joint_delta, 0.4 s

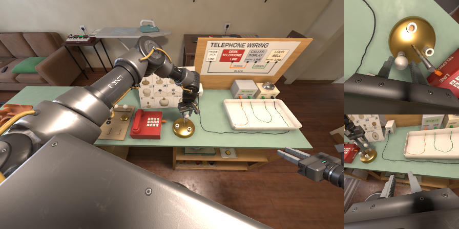R joints 93 87 -119 130 -18 -10 -102, 450 -351 230, 59 50 -64, 64 -77 0, 35. L joints 94 3 -134 73 -48 16 -155, 583 113 88, 0 0 -100, -64 77 0, 45. Torso joints 821. Base. Head 22 53. Camera 119 28 709, 56 23 -80, 37 -93 0

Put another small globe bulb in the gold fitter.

R500500500501500499500500 L538529521548475499545500 B500500500
